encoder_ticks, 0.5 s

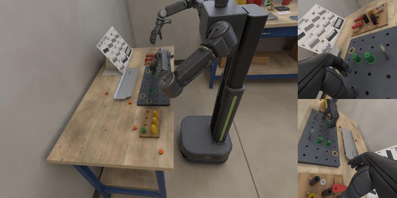R joints 31 90 -42 113 110 -50 -42, 421 -345 1035, 0 0 -100, 58 82 0, 81, tips 13 -10 103, 18 89 104, 3 90 105, -11 90 102, -24 88 86. L joints 56 32 -83 121 34 -67 45, 407 -17 945, -1 1 -100, -70 71 1, 35, tips 13 -15 105, 20 -64 106, 5 -63 105, -9 -33 56, -18 -33 50. Torso joints 808. Base. Camera 284 941 1593, 16 -72 -68, -99 -11 -11
2403,3075,1573,3335,3305,1479,1566,81,13,-10,103,18,89,104,3,90,105,-11,90,102,-24,88,86,2686,2411,1099,3421,2438,1282,2559,35,13,-15,105,20,-64,106,5,-63,105,-9,-33,56,-18,-33,50,808,0,0,2048

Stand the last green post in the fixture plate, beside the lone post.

2403,3075,1573,3333,3305,1478,1565,81,13,-10,103,18,89,104,3,90,105,-11,90,102,-24,88,86,2684,2723,1128,3484,2587,1469,2370,35,13,-15,105,20,-64,106,5,-63,105,-9,-33,56,-18,-33,50,808,0,0,2048
